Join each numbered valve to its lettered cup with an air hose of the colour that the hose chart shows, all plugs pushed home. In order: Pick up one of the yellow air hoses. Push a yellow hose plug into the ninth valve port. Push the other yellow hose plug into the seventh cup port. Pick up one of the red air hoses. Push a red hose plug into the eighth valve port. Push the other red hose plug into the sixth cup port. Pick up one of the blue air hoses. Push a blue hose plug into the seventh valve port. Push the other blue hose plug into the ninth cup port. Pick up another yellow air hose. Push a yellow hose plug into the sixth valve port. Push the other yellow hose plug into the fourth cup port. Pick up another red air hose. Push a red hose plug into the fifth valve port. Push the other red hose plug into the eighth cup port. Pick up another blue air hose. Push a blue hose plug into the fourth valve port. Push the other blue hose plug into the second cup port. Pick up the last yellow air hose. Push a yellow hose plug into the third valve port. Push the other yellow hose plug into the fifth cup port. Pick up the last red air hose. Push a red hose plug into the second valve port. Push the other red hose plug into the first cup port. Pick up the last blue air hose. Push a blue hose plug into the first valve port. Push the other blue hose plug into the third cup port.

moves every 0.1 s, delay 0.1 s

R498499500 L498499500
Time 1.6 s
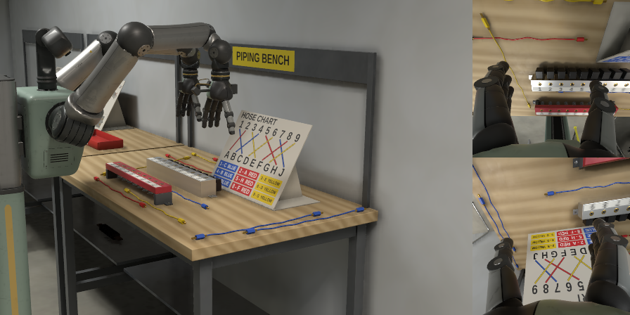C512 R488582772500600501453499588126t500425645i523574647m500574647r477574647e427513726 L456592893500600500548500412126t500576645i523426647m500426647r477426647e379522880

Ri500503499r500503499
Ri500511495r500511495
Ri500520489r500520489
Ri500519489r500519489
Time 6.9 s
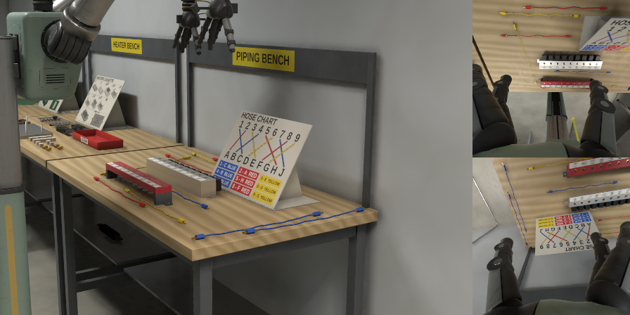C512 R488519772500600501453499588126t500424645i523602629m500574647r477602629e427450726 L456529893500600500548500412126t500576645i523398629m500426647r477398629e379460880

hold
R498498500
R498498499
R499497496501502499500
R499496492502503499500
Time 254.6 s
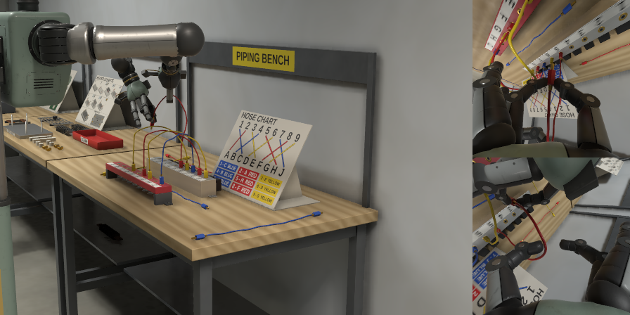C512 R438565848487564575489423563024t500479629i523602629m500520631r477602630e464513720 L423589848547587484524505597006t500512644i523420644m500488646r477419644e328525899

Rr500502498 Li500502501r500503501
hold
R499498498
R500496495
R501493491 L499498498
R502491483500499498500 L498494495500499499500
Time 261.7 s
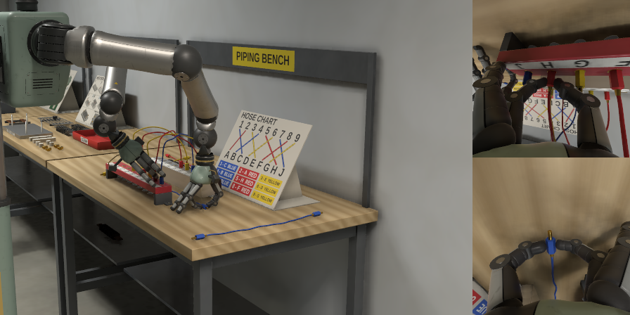C512 R474648765498600499415497448012t500484629i523602630m500513631r477600632e464528711 L431629797566574513476504597006t500512643i523422645m500488646r477423645e395529847

R503493495t500503498i500494505m500494497r500494505 L498501501t500482491i500495498m500529484r500493497
R506492490t500504499i500494505m500495498r500495504 L498500500t500494498i500485491m500513495r500484491
R510493482i500494505r500497502 L498500500t500502501i500481488m500501500r500483490
R512495477i500493505r500497502 Lt500503502i500486491m500499501r500485490
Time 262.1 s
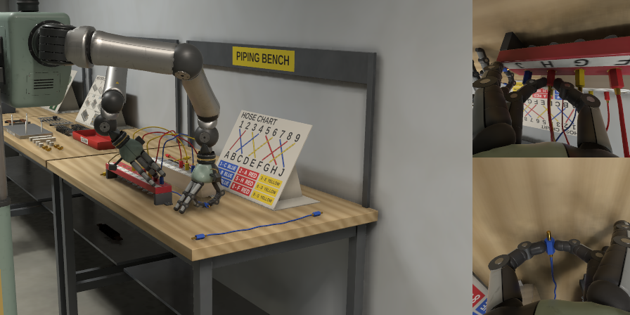C512 R477646762498600499415497448010t500484628i523595636m500511630r477592638e464526706 L431628797566574513476505597008t500513644i523413640m500487646r477412640e394531849

R514498474i500493504m500495498 Lt500503501i500489492r500489491
R515501475i500496502r500498501e497506482 Li500493494r500493494
R512503480i500497502
R507504486t500502499i500498501m500497499r500500499
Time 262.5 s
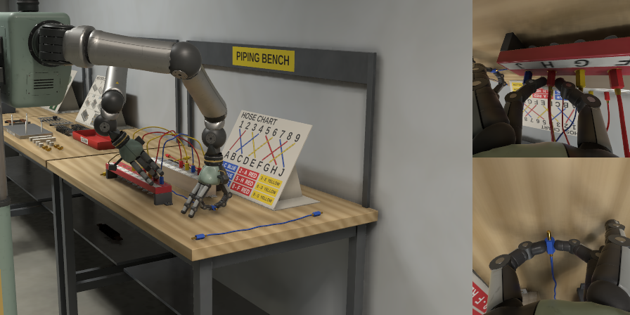C512 R483646752498600499415497448009t500484628i523587640m500511630r477589640e463526699 L431628797565574513476504597012t500515645i523400631m500486647r477399631e394531849

R503503493t500501500i500499500m500499500r500501499
R500502498t500499500i500500499m500500499r500499501
R499502499i500500501m500501500r500500501
Rt500499500i500499501r500499501 Lm500502499
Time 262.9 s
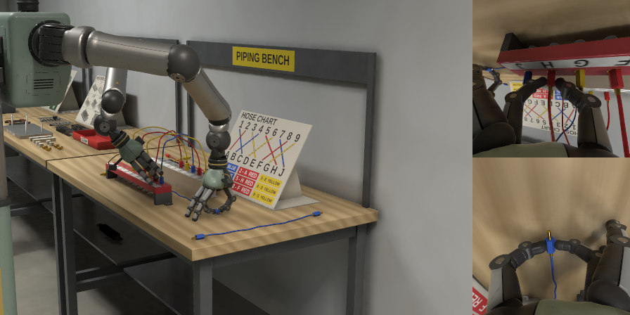C512 R485647748497600499415497448011t500484629i523588639m500512631r477589639e463527697 L431628797565575513476504597012t500515645i523398629m500486647r477397629e394531849

R498498500t500499500m500501500r500499500
R498493500t500497500i500495503m500503500r500499500
R499485501t500494500i500504497m500507500r500505497
R498478502t500496500i500516488r500509493
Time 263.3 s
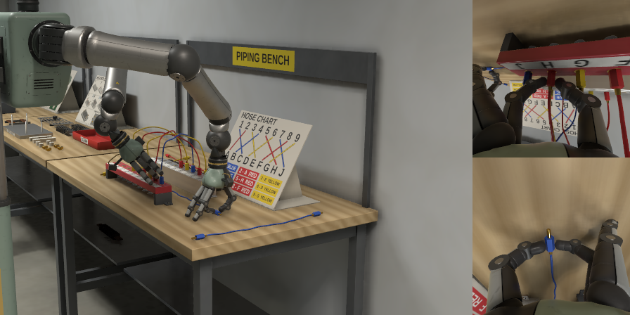C512 R485646748497600499415497448013t500482629i523585642m500514631r477589640e463527697 L431628797565575513476504597012t500515645i523398629m500486647r477397629e394531849

R498474502i500514490r500510493
R498473502i500510492r500508494 Lm500502499
R498478502i500505496r500506495
R498486501
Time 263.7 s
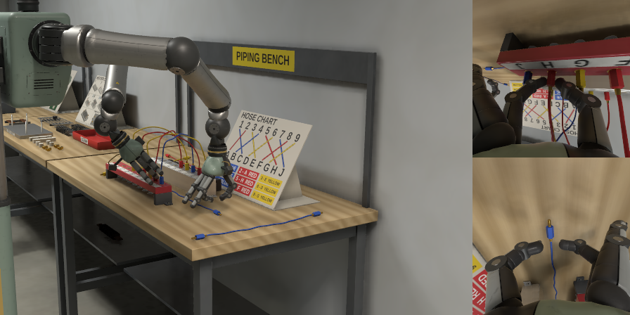C512 R485636748498600499415498448023t500479628i523595636m500519631r477600632e462522693 L431628797565575513476504597012t500515645i523398629m500486647r477397629e394531849

R498492501
Ri500504497r500503497
Ri500504497 Lm500503499
Ri500504496
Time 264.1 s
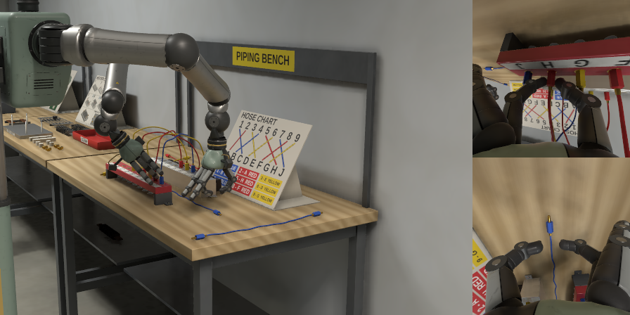C512 R485632749498600499415498448024t500478629i523598633m500520631r477600631e462520692 L431628797565575513476504597012t500515645i523398629m500486646r477397629e394531849

Ri500503497
Ri500504496 Lm500503500
Ri500504496
hold
Lm500503499
hold
R498499501t500502500i500504497m500498500r500502498 Lt500503500m500502499
R496501505i500503497m500497499 Lt500507500m500498499
R492504511t500503499i500500499m500494498r500499500 Lt500507500m500497499
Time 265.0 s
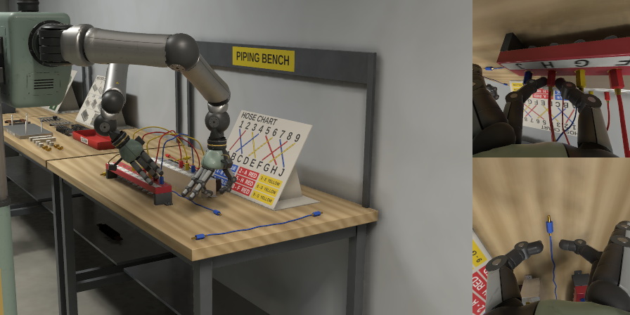C512 R485633749498600499415497448022t500479629i523600631m500519631r477600632e462520692 L431628797565575513476504597012t500516645i523398629m500486647r477397629e394531849

R487509521t500500501i500502498m500499500r500503497 L498500501t500507500m500496499
R482513529t500500501m500501501 Lt500507500m500497500
R477517536r500507494 L494498501t500506501
R476519539r500504496e503513538 L490495500t500506501
